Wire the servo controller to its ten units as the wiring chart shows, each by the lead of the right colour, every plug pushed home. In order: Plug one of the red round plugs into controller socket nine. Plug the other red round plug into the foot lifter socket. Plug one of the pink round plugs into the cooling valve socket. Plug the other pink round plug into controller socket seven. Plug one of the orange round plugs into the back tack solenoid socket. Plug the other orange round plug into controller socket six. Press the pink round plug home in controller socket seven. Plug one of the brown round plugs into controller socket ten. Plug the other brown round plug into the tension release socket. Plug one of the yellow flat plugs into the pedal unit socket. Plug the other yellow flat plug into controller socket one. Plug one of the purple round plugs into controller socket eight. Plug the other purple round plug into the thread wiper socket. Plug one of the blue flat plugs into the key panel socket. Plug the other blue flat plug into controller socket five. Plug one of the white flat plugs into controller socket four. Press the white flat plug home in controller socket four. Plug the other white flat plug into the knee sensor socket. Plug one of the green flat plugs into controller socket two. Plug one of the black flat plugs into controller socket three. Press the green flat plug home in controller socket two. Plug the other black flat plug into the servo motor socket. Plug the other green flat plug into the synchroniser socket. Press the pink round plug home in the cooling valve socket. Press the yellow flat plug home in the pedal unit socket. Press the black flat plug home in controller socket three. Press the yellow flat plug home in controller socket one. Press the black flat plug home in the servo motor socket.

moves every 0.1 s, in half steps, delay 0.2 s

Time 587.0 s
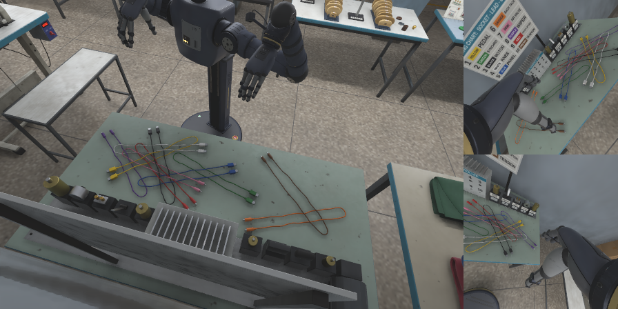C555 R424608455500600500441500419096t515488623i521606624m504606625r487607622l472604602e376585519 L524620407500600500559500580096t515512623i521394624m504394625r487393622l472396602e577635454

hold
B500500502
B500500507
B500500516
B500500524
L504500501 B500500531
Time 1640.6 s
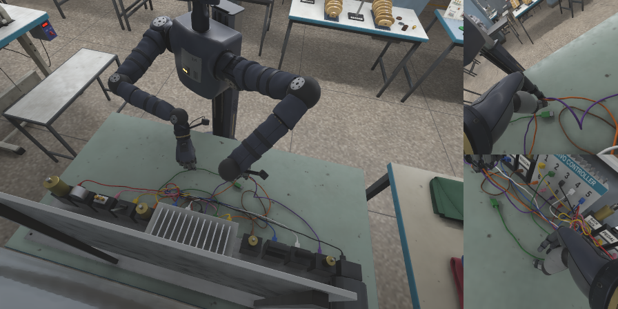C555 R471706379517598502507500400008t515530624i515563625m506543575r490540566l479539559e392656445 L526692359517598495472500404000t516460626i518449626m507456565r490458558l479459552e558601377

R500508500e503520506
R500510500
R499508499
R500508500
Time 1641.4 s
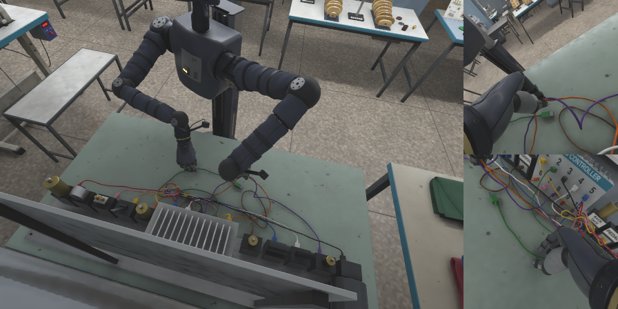C555 R471710379517598502507500400008t515530624i515563625m506543575r490540566l479539559e392661446 L526692359517598495472500404000t516460626i518449626m507456565r490458558l479459552e558601377

R500508500
R500500500
hold
R500500500
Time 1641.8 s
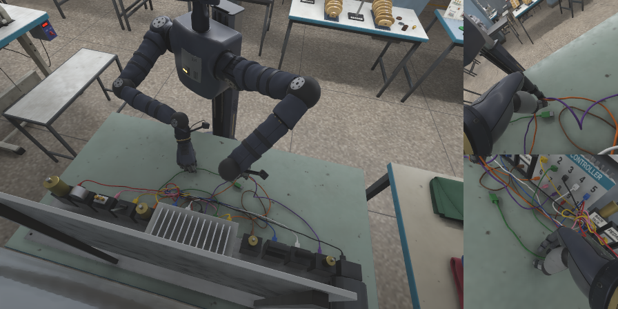C555 R471711379517598502507500400008t515530624i515563625m506543575r490540566l479539559e393661446 L526692360517598495472500404000t516460626i518449626m507456565r490458558l479459552e558601377

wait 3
Rt500502500i500499500
Rt500505500i500496500
hold
Rt500504500i500496500
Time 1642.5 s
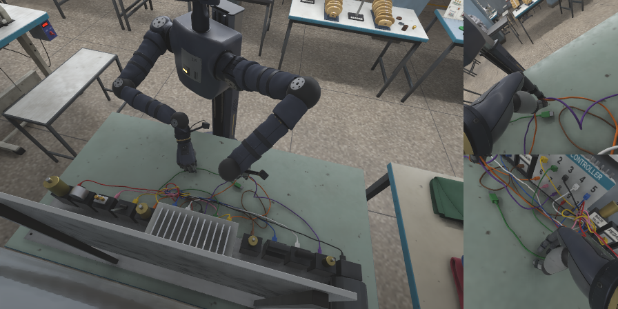C555 R471711379517598502507500400006t515532624i516561625m506543575r490540566l479539559e393661446 L526692359517598495472500404000t516460626i518449626m507456565r490458558l479459552e558601377

Rt500504500i500496500
Rt500504500i500496500
Rt500504500i501496500
Rt500504500i501495500
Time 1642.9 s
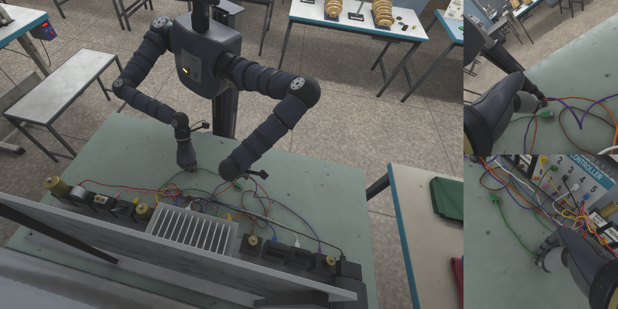C555 R471710379517598502507500400000t515537624i516556625m506543574r490540566l479539559e393661447 L526692359517598495472500404000t516460626i518449626m507456565r490458558l479459552e558601377

Rt500505500
Rt500501500i500498500
R500502500t501507498i501493498m500500499r500500499l500500499
Rt501512496i502488496m500500497r500500497l500500497
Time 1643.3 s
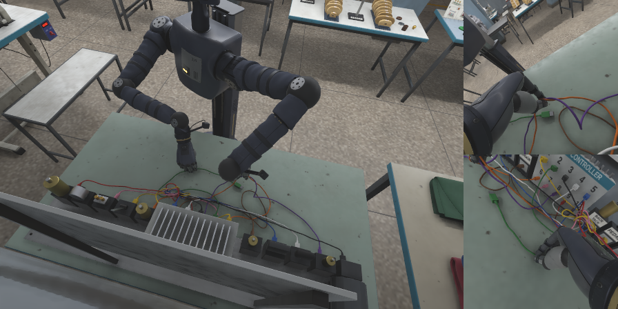C555 R471710379517598502507500400000t515540625i517553626m506543574r490540566l479539559e393661447 L526692359517598495472500404000t516460626i518449626m507456565r490458558l479459552e558601377

Rt501514495i502487495
Rt501512496i502489496m500500497r500500497l501500497
Rt500507498i501494498m500500497r500500497
Rm500500497r500500497l501501498
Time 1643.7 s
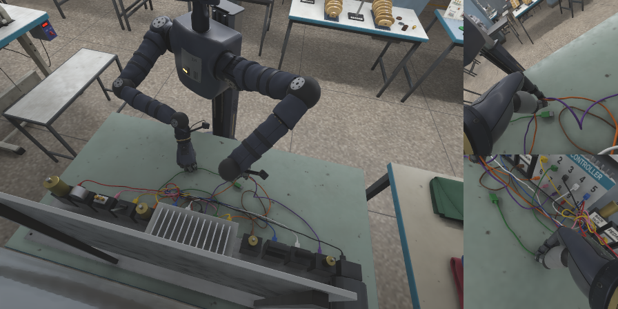C555 R471711379517598501507500400000t515542624i517550625m506543571r490540563l479539556e393661446 L526692359517598495472500404000t516460626i518449626m507456565r490458558l479459552e558601377

R501502501t500509497i500491497m500500497r500500497l500500498
Rt501511496i501490496m500500497l500500498
Rt501512496i502488496m500500497r500501497l500500498
Rt502514495i503486494m500500497l500501498
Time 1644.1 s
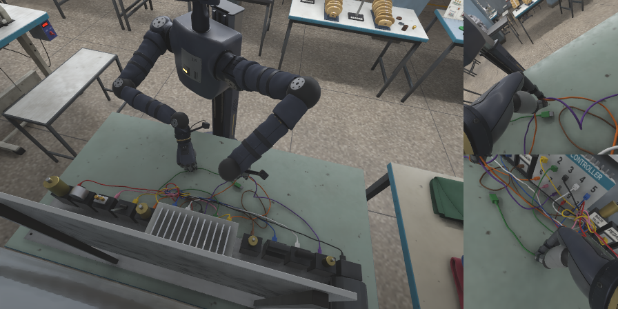C555 R472711379517598501507500400000t515543624i517550625m506543567r490540560l479540554e393661446 L526692359517598495472500404000t516460626i518449626m507456565r490458558l479459552e558601377

R497502500t502515495i503485494m500500497r500501498
R494502503t502516495i501486494m500501498r500501498l500501499
R490502504l500501499
R484504504t504517494m500501499r499501499
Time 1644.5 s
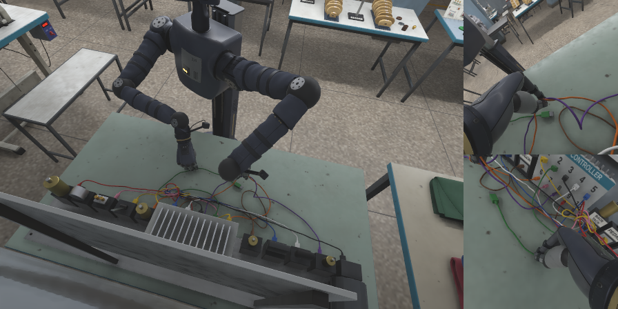C555 R471710379517598501507500400000t513542625i517547624m506544564r490541557l479541552e392661447 L526692359517598495472500404000t516460626i518449626m507456565r490458558l479459552e558601377

R482504504t504518494i503486494r499501499
R479506507
R474506508
R472506508
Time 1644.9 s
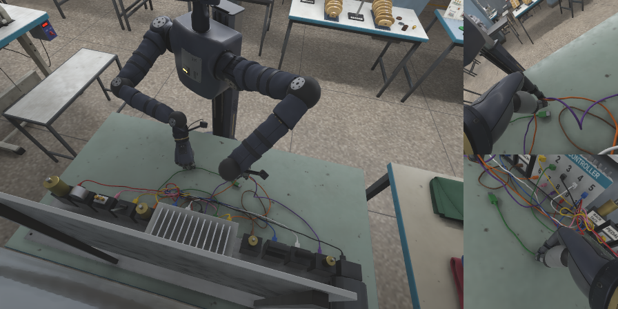C555 R469710380518598501507500400000t513543625i517548625m506545563r490542556l478542551e390661448 L526692360517598495472500404000t516460626i518449626m507456565r490458558l479459552e558601377

R470506510r500501500
R470508510
R470508510
R469508511
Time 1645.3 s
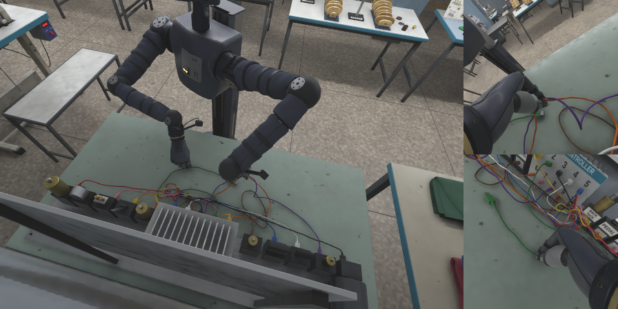C555 R463710382518598501507500400000t513544625i517549625m506545563r490543556l478542551e385661451 L526692360517598495472500404000t516460626i518449626m507456565r490458558l479459552e558601377

R469508511
R467508510
R467508510
R469508511
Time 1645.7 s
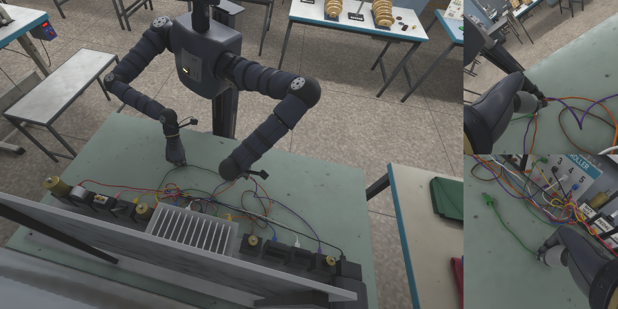C555 R458710384518598501507500400000t513544625i517549625m506545563r490543556l478542551e381660454 L526692360517598495472500404000t516460626i518449626m507456565r490458558l479459552e558601377

R470508510
R470508510
R469508511
R469508511
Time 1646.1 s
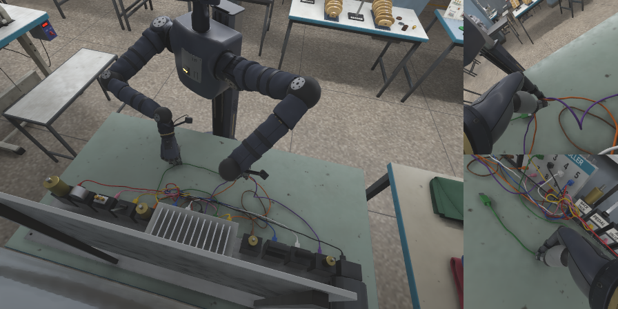C555 R453710385518598501507500400000t513544625i517549625m506545563r490543556l478542551e376659457 L526692360517598495472500404000t516460626i518449626m507456565r490458558l479459552e558601377

R467508510
R467508510
R467510510
R469508511
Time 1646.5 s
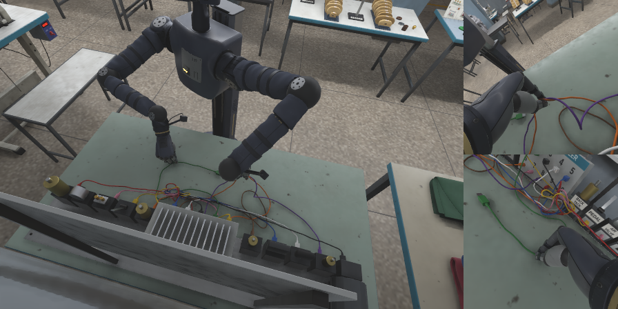C555 R447710387518598501507500400000t513544625i517549625m506545563r490543556l478542551e372658461 L526692360517598495472500404000t516460626i518449626m507456565r490458558l479459552e558601377

R469508511
R469510511
R469508511
R469508511
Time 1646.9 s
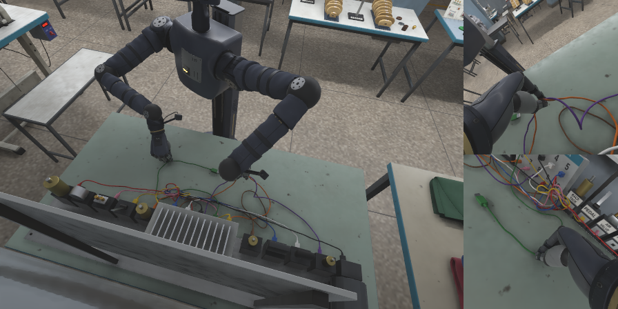C555 R442710389518598501507500400000t513544625i517549625m506545563r490543556l478542551e369657465 L526692360517598495472500404000t516460626i518449626m507456565r490458558l479459552e558601377

R469510511
R469510511
R469508511
R467508510
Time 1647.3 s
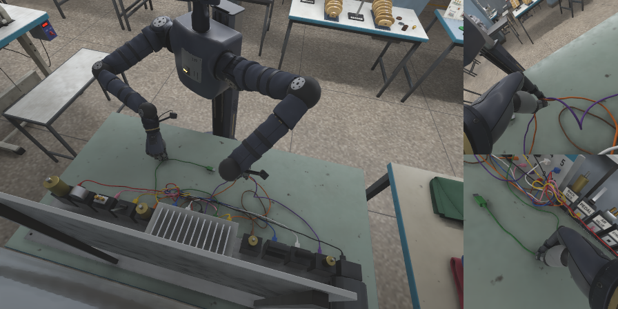C555 R436710391518598501507500400000t513544625i517549625m506545563r490543556l478542551e365657469 L526692360517598495472500404000t516460626i518449626m507456565r490458558l479459552e558601377

R467510510
R467508510
R469508511
R469508511
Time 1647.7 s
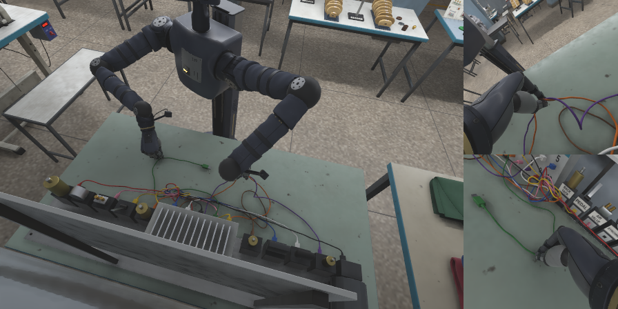C555 R431710393518598501507500400000t513544625i517549625m506545563r490543556l478542551e362655473 L526692360517598495472500404000t516460626i518449626m507456565r490458558l479459552e558601377

R469508511
R469508511
R469508511
R469508511
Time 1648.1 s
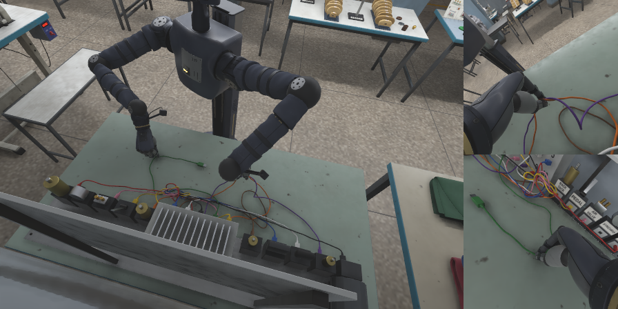C555 R425710395518598501507500400000t513544625i517549625m506545563r490543556l478542551e359654477 L526692360517598495472500404000t516460626i518449626m507456565r490458558l479459552e558601377

R473508510
R477508508
R480508506
R484508504
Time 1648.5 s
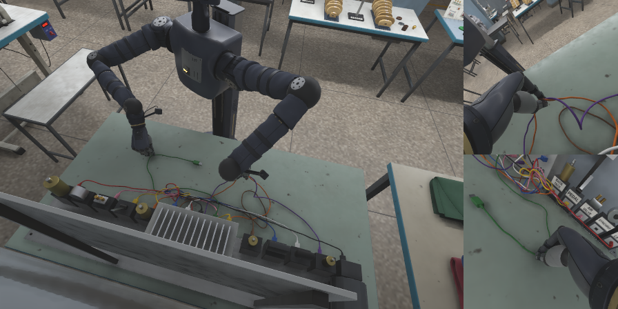C555 R421710396518598501507500400000t513544625i517549625m506545563r490543556l478542551e357653481 L526692360517598495472500404000t516460626i518449626m507456565r490458558l479459552e558601377

R489508503
R491508503
hold
hold
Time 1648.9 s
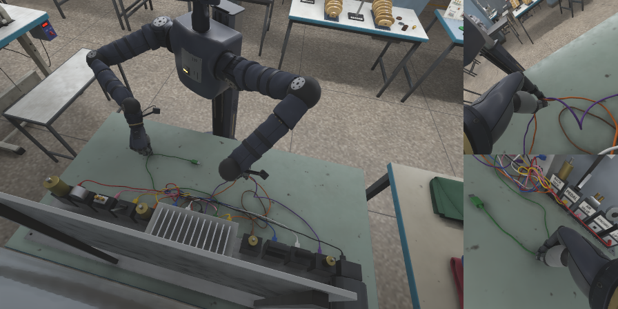C555 R419710397518598501507500400000t513544625i517549625m506545563r490543556l478542551e357653482 L526692360517598495472500404000t516460626i518449626m507456565r490458558l479459552e558601377

R496504501 L500504497
R496500501t503511496i502489495m500500502r500499501l500500501 L501510496
R497494500t503498499i500503500m500499506r500498503l501498503 L506516494
R500486500t502487500i498515501m500497508r500497506l501498505 L509520492
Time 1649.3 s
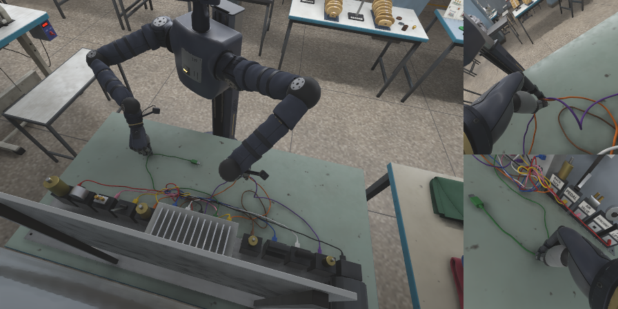C555 R419710397517598501507500400000t513544625i517550625m506545563r490543556l478542551e357653482 L526693359517598495472500404000t516460626i518449626m507456565r490458558l479459552e558602377

R504478499t502486500m500499509r500498508l501498507 L513526490
R506474497i499510500 L514530489
R509474497m500500502r500501503l500500503 L516532487
R509474497m500501501r500500501 L513530487
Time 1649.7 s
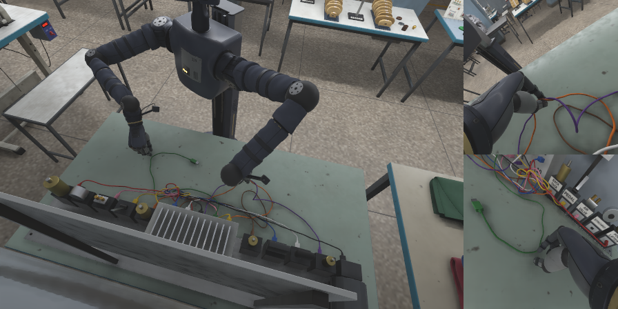C555 R419706397517598501507500400007t515531625i515563626m506543574r490540565l479539558e356650482 L529698357517598496472500404000t516460626i518449626m507456565r490458558l479459552e557605375

R507474496r500500501 L511526489
R507476496 L510522490
R507478499 L507516493
R506482497 L504510496
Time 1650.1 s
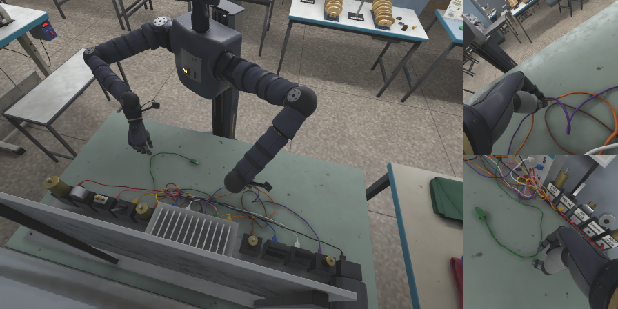C555 R421701396517598501507500400010t515529624i516564625m506544575r490540566l479539559e357648480 L531704354517598496472500404000t516460626i518449626m507456565r490458558l479459552e557608373

R504486499
R503490500
L500500500
hold
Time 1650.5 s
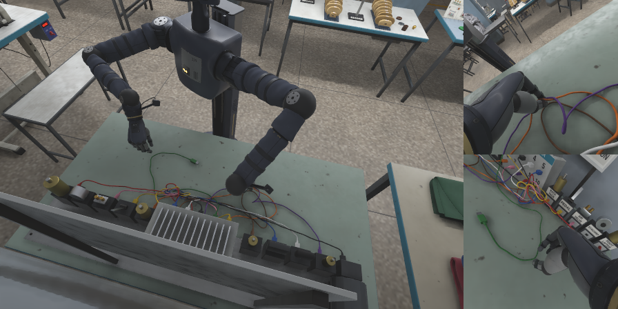C555 R422698396517598501507500400010t515529624i516564625m506544575r490540566l479539559e357646479 L532705354517598495472500404000t516460626i518449626m507456565r490458558l479459552e556609373

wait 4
Lt500491497i500507497m500500501r500500501l500500501
Lt500500499i499498500m500500504r500501503l501501503
Lt500510499i498487500m500501507r500502507l500501503
Lt500512499i498482501m500501508
Lt500511499i499484499r500500504l500500502
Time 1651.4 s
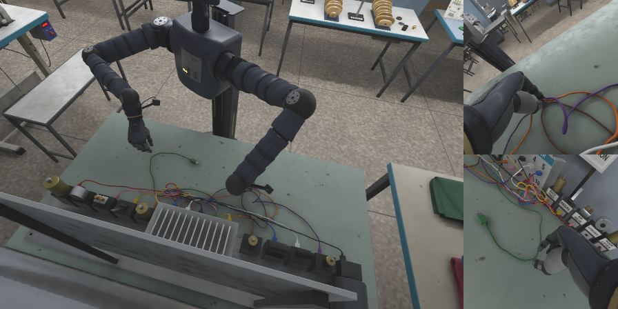C555 R422698396517598501507500400010t515529624i516564625m506544575r490540566l479539559e357646479 L532706354517598495472500404000t515462625i517449625m507456567r490459560l479460554e556609373

Li500493499
Lt500502500l500500502
Ll500500502
hold
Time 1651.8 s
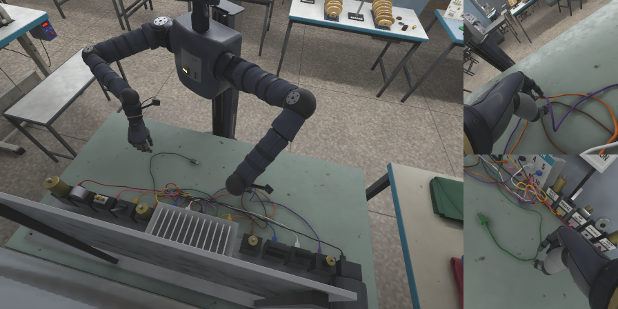C555 R422698396517598501507500400010t515529624i516564625m506544575r490540566l479539559e357646479 L532706354517598495472500404014t515474624i516432625m507457574r490460565l479460557e556609373

L500496500l500501502
L499490501
L499480501
L499468501
